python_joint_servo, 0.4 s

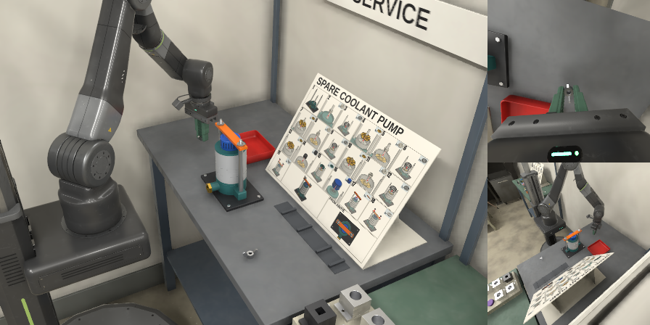R joints -38 43 93 0 44 20, 474 243 56, 0 0 -100, -32 95 0, 17. Torso joints 466. Base. Camera -43 -1059 873, 38 74 -55, 89 -46 0
arm.servo_j([-0.668, 0.755, 1.615, -0.002, 0.769, 0.347])
arm.gripper.move(0.017)
torso.move(0.466)
base.move(0.000, 0.000, 0.000)

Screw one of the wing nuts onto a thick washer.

arm.servo_j([-0.603, 0.532, 1.762, -0.003, 0.847, -0.091])
arm.gripper.move(0.000)
